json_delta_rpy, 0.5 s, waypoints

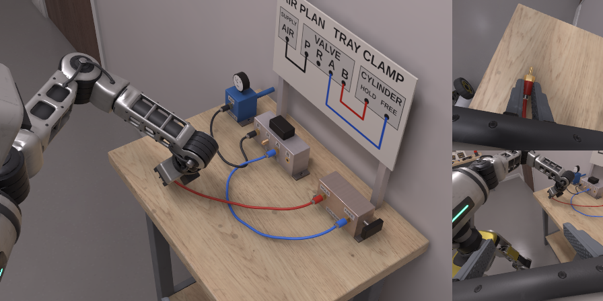R 313 -50 333, -31 84 -45, 93 37 5, 110. L 286 513 31, -41 42 -81, 71 70 0, 14. Base. Camera 472 -478 1079, -4 72 -70, 100 5 0

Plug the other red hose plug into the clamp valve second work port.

{"right": {"position": {"x": -0.7, "y": -0.9, "z": 0.2}, "rotation": {"roll": 0.0, "pitch": -0.1, "yaw": 0.0}}, "left": {"position": {"x": 69.0, "y": 4.1, "z": 38.2}, "rotation": {"roll": 0.2, "pitch": 0.2, "yaw": -32.5}, "grip": 0.00}, "base": {"forward": 0.1, "left": 0.0, "turn_left": 0.0}}
